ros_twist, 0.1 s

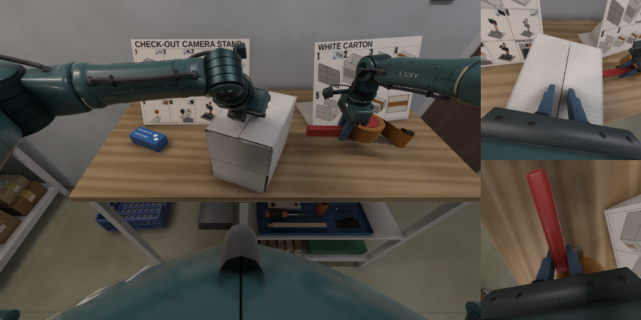R 602 -324 932, 0 1 -100, 100 -1 0, 22. L 547 -27 1054, 62 -26 -74, -39 -92 0, 24. Base. Head 0 48. Camera 108 0 1354, 67 0 -74, 0 -100 0

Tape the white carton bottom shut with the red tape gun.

right_twist: {linear: {x: 0.011, y: 0.014, z: 0.123}, angular: {x: 0.37, y: -0.04, z: 0.00}}
right_gripper: {position: 0.000}
left_twist: {linear: {x: 0.000, y: 0.000, z: 0.000}, angular: {x: 0.00, y: 0.00, z: 0.00}}
left_gripper: {position: 0.024}
cmd_vel: {linear: {x: 0.000, y: 0.000}, angular: {z: 0.00}}
head: {pan: 0.00, tilt: 0.00}
